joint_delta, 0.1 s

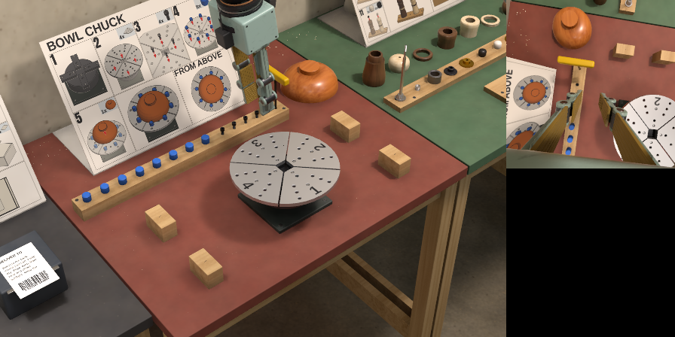R joints -25 44 97 -11 43 -66, 771 300 124, 1 -14 -99, -99 -16 2, 45. Torso joints 155. Camera -531 977 1192, 67 -34 -65, -47 -88 -3

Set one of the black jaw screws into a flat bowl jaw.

R546524480582463392476
